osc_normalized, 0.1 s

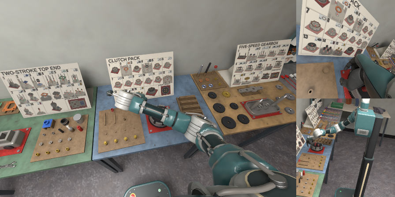R 543 -32 903, 0 0 -100, 79 -61 0, 15, tips 15 26 124, 15 68 125, 6 43 72, -10 41 64, -21 39 58. Base. Head -11 53. Camera 127 -17 1526, 59 -11 -80, -19 -98 0

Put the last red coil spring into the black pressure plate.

[0.045, 0.134, -0.014, -0.002, -0.007, 0.042, 0.68, 0.000, 0.000, 0.000, 0.005, -0.007, -0.004, 0.000, 0.007, 0.005, 0.000, 0.000, 0.000, 0.000, 0.000, 0.000, 0.000, 0.000, 0.000, 0.000, 0.000]
